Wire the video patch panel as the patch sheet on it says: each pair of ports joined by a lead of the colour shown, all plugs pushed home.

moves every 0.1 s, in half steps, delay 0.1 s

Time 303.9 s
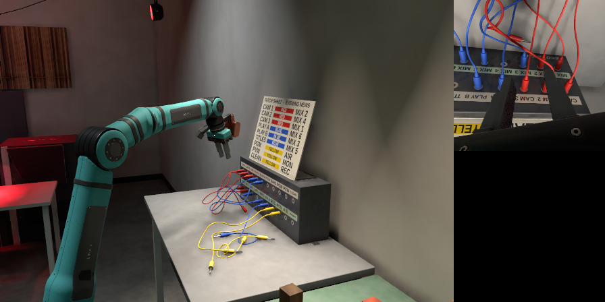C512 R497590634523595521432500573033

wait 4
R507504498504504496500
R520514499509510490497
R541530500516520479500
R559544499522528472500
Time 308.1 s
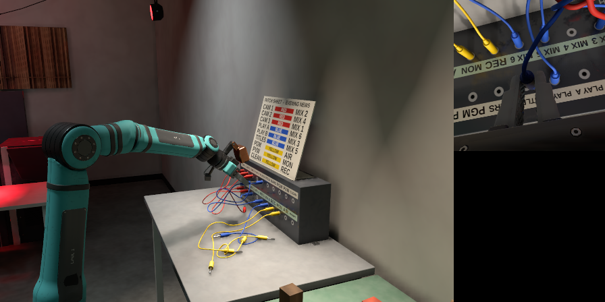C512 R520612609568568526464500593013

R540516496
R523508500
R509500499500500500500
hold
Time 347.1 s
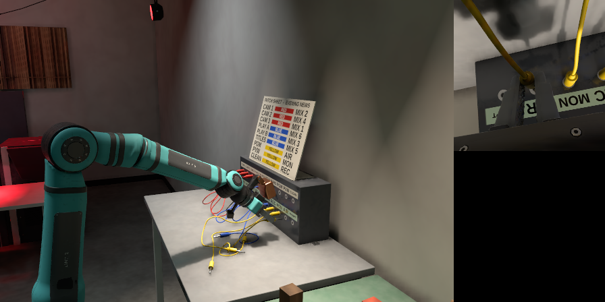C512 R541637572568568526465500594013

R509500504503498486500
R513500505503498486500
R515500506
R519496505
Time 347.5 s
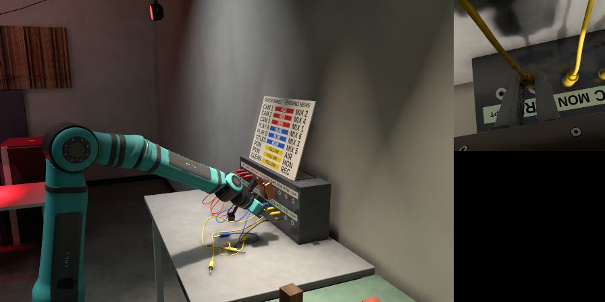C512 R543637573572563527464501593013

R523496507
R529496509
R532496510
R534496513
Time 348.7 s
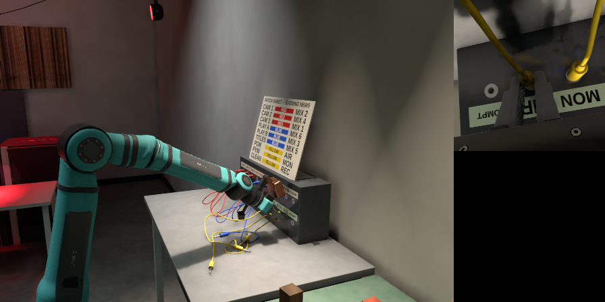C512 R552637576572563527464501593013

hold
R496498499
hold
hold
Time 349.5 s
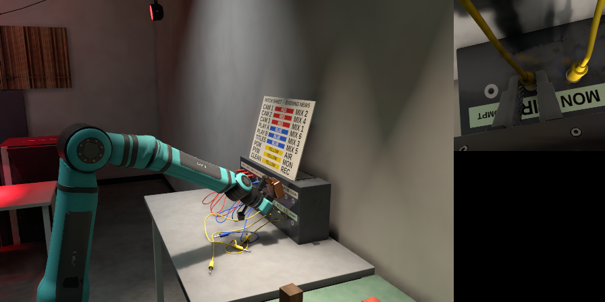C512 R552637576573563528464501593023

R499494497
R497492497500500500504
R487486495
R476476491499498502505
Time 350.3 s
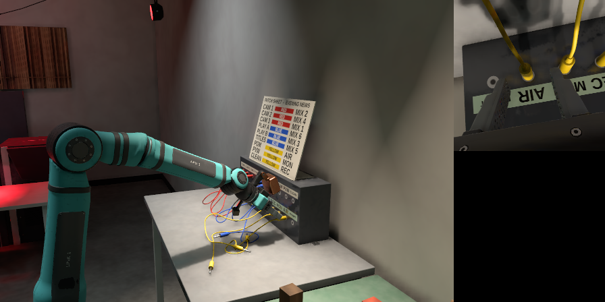C512 R545632575568567530459501591048

R441490507483460530509
R438496510479450530500
R433498513477438530503
R433500513480428525500
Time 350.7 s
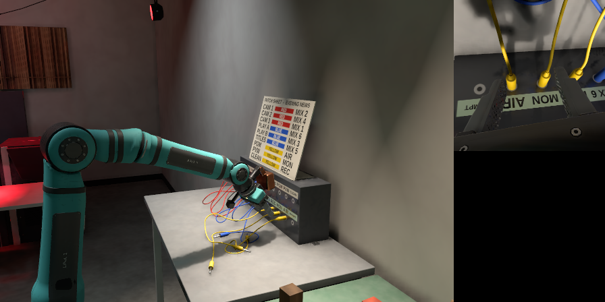C512 R535631576548580537438502578060

R440500514483420517500
R446500512490416509500
R451498511494414505500
R455498509499412503500
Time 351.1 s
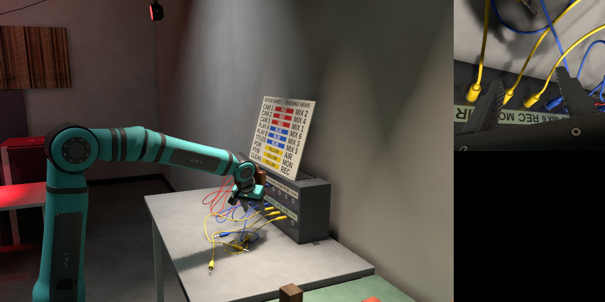C512 R525631579522587544409501542060

R454498507501410502500
R454498505502410501500
R454498505502410502500
R456498503500412502500
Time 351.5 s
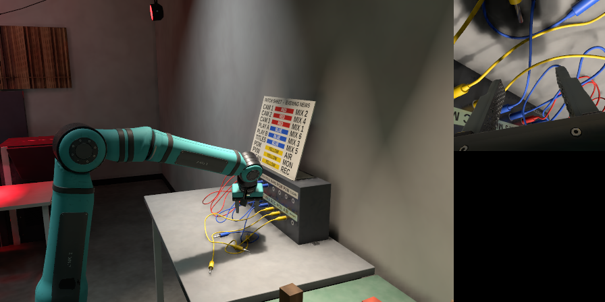C512 R517631580497587549400501491060

R455498501500412502500
R454498499499412502500
R455500498499410502500
R455498496499410502500
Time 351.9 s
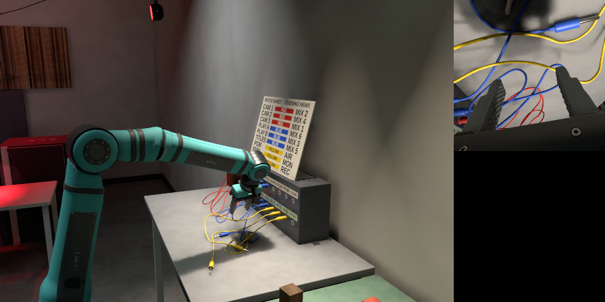C512 R510631581473587541418501443060

R458500495499410502500
R459498495499412501500
R461500494498412501500
R462498493498412501500
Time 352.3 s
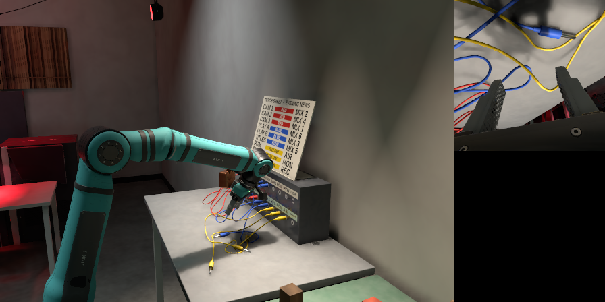C512 R502631581456587522458502409060

R463498493498412501500
R468498494498418500500
R471498493498426502500
R478498494498442502500
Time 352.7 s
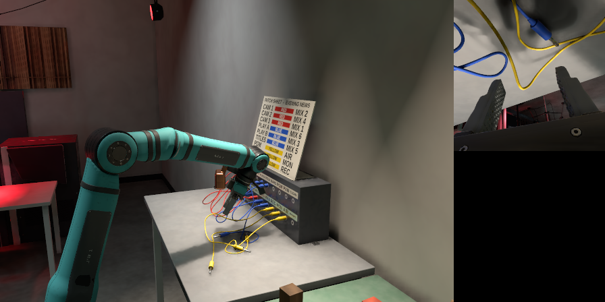C512 R496631580451587498507502400060

R484500496498458502500
R491498496498476500500
hold
hold
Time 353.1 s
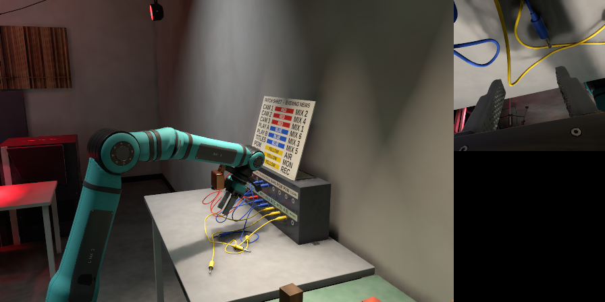C512 R494631580452587486529501404060

hold
R506506489499498502474
R513514479499496504500
R520532471496496507500
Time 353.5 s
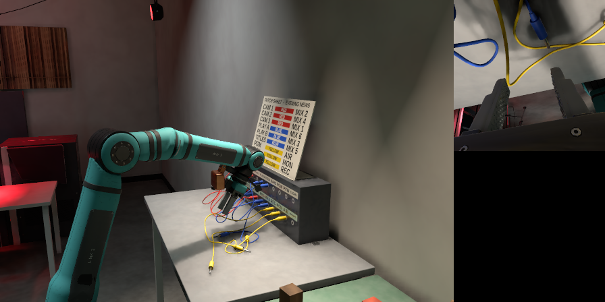C512 R494631579452586485531501405039

R521548467495496509500
R511566474494496511500
R501576484496498511500
R493570491497500509500
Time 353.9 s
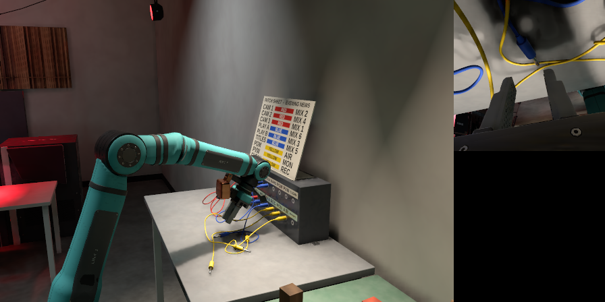C512 R498641575448583481534500406034

R490560492498500506500
R491544495
R493532495
hold
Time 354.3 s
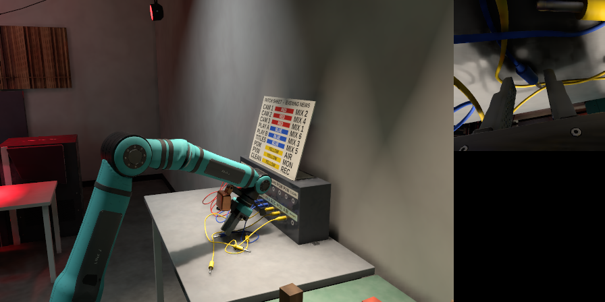C512 R496651574445581480534500406034

R497506497
hold
hold
R498498499
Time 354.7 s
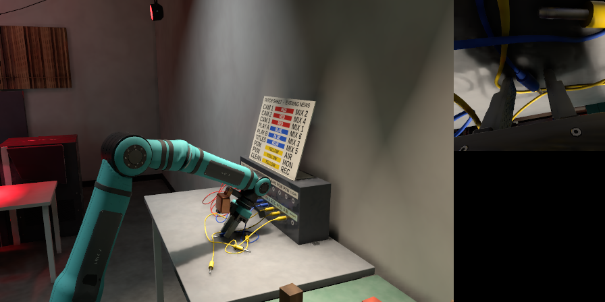C512 R496653574445581480534500406034

R498498499499500502466
hold
hold
hold
hold
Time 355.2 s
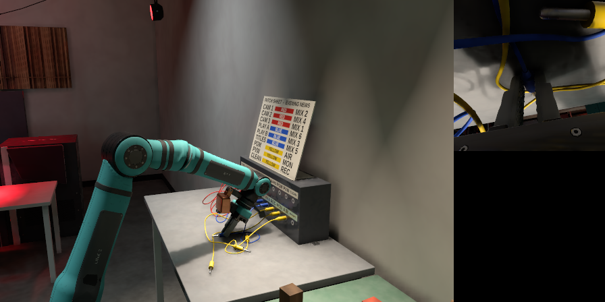C512 R496653574445581480534500406014

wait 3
R499488497501500498500
R499474497
R497448497502504494500
R495426496503510492500
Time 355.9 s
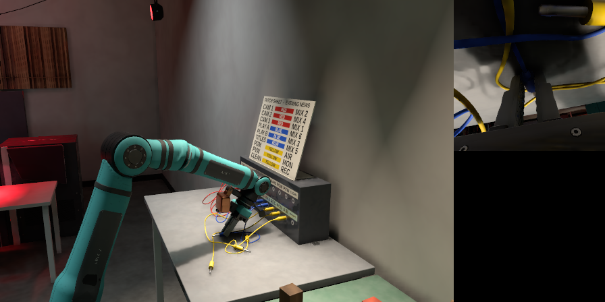C512 R496651574446581480534500406013

R491400497503522491500
R488386498503536492500
R486386506502552494500
R488400516503564497500
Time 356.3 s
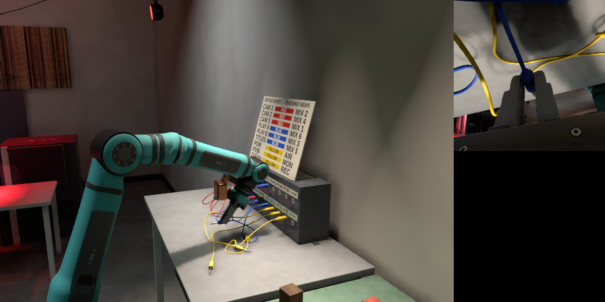C512 R495637574448584487523499403013

R493426533502574498500
R501448546502580500500
R507468558502584502500
R511478565502584502500
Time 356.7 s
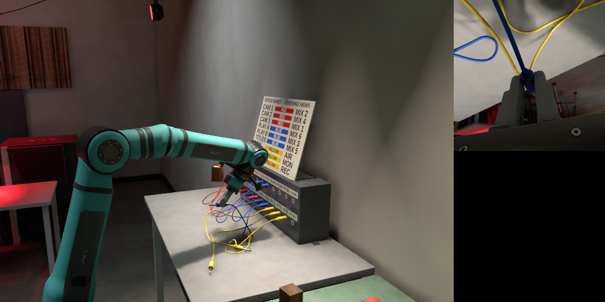C512 R494623578448585509483500401013

R514484567502586501500
R518484569503586501500
R517486567504588502500
R518484565504588502500
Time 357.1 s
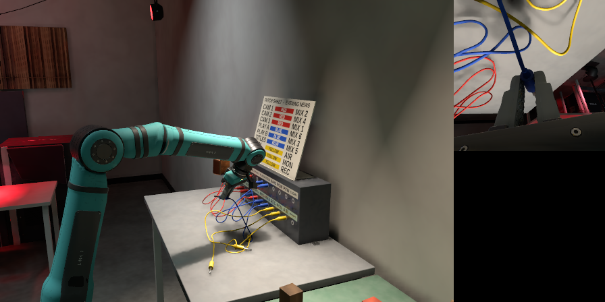C512 R496620588456585530443499418013

R519484563503588500500
R522486564503588500500
R522486563504586497500
R521486560505586498500
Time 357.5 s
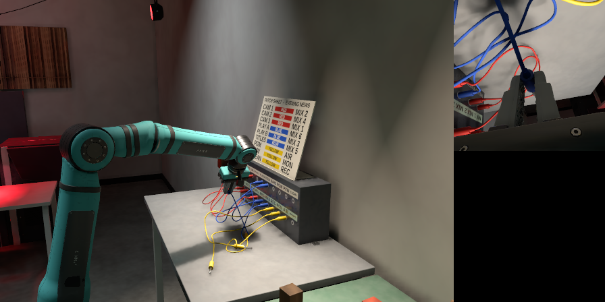C512 R500618601479584550407498463013

R522484557505586497500
R521484557504588499500
R522484556502586498500
R521486554502584498500
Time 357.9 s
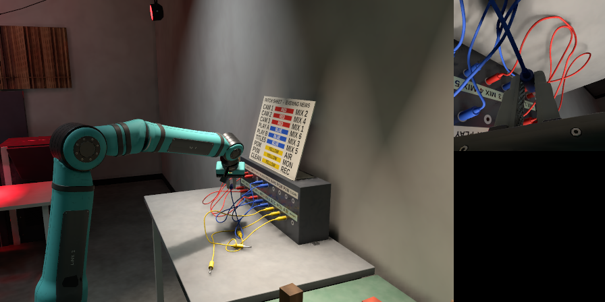C512 R504616611506583555401499513013

R521486550503582495500
R519486548502580495500
R519484547502580495500
R518486546502580496500
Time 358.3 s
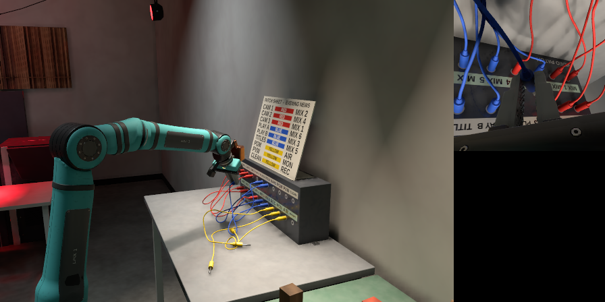C512 R508614620532583546418499558013

R522492545502574496500
R527496542501566496500
R534504536499550497500
R537512528499534497500
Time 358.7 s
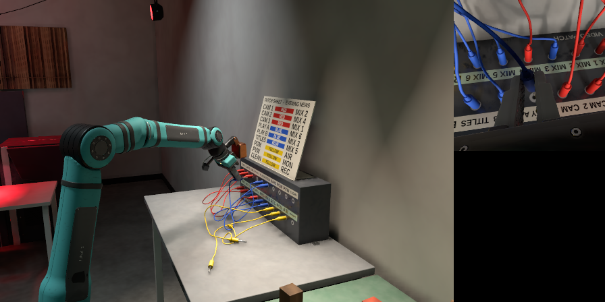C512 R512612628550582529451499587013

R533514520
R525512513501508498500
R515506506
hold
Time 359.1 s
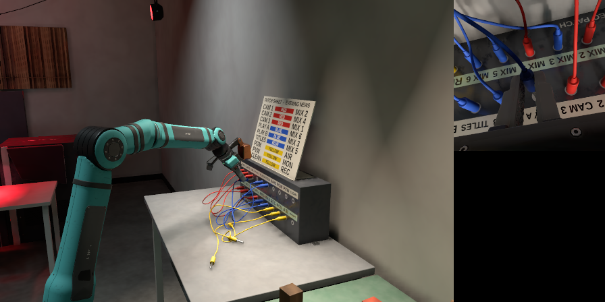C512 R517615632554581521464500593013

hold
hold
hold
hold
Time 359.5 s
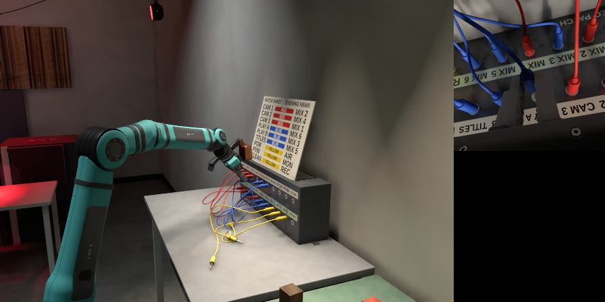C512 R518616633555581521465500594013

R506496502501500498500
R513496505
R521496508
R525496507501500498500
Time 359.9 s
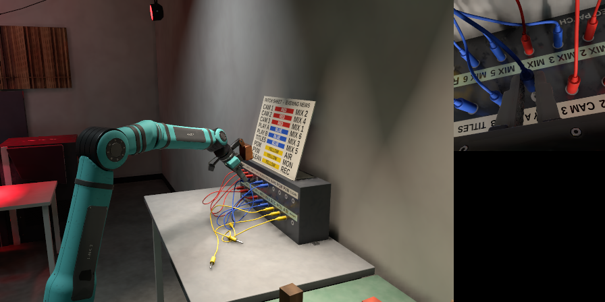C512 R519616633555581521465500594013

R529496509
R533496510
R534496511
R534496511
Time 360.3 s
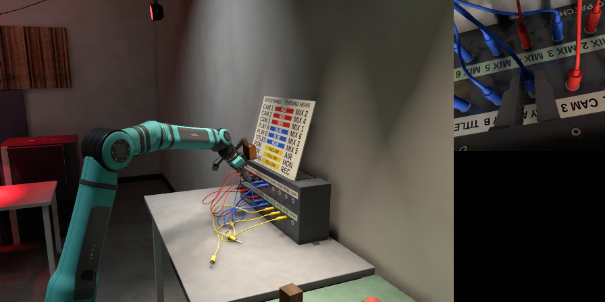C512 R524616635555581521465500594013

R529496509
R525498507
hold
hold
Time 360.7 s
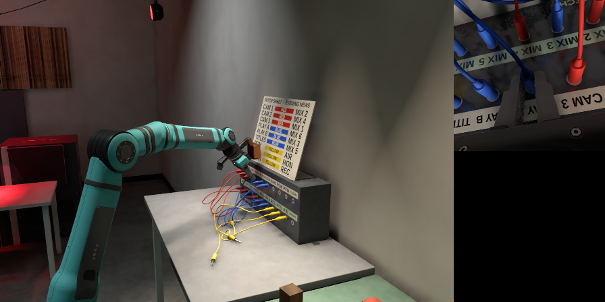C512 R528616637555581521465500594013

R504498500
R497498497
hold
R497496497
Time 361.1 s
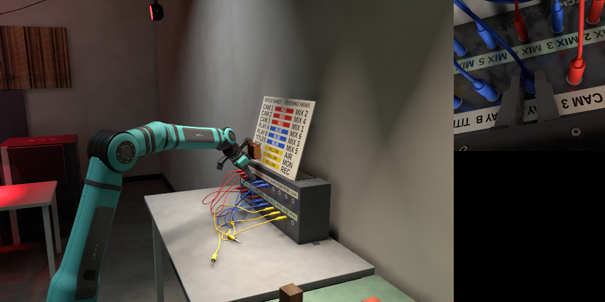C512 R528616637555581521465500594013

hold
hold
R499496497
R501496498499500497513
R499496497
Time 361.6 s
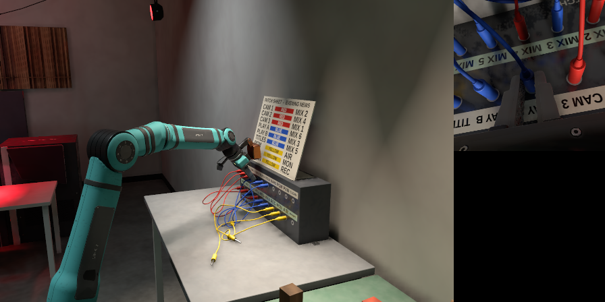C512 R528616637555581521465500594013

R497494497500500500511
R486486492
R475474486500500500509
R462464471
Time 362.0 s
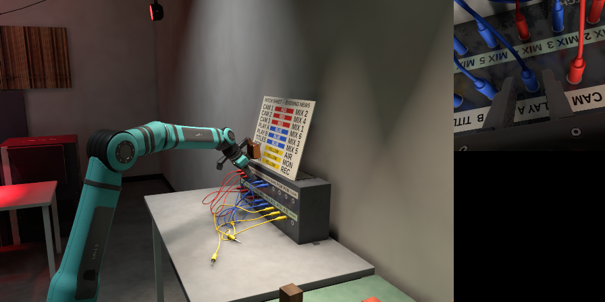C512 R527615636555581521465500594039

R450458451500500500521
R444458423
R439464400499500502526
R438472380
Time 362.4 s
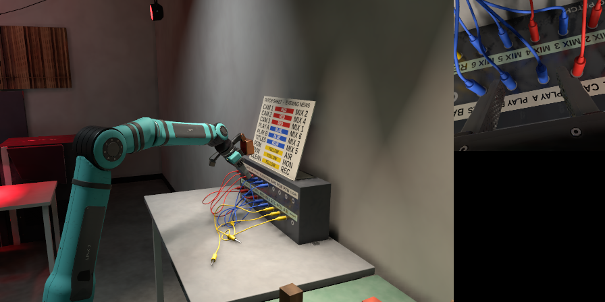C512 R519609627556580521465500593071

R439478372499500504522
R440480366
R440482364499500504506
R439482361499502504500
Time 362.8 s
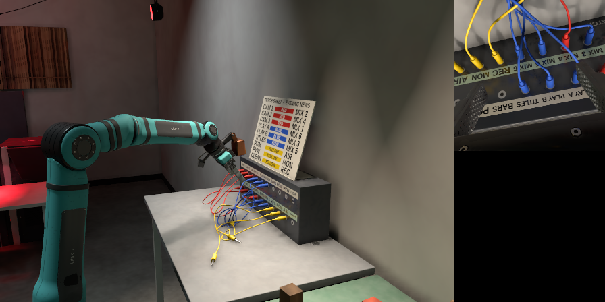C512 R509605606554581521464500593110

R439482361497500503500
R439482363497500503500
R440484364497500503500
R445484376499502504500
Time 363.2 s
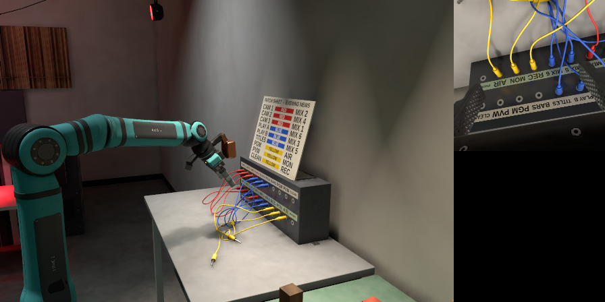C512 R499602583553582520464500593110

R452486390
R464490416499500504500
R473492441
R485494466
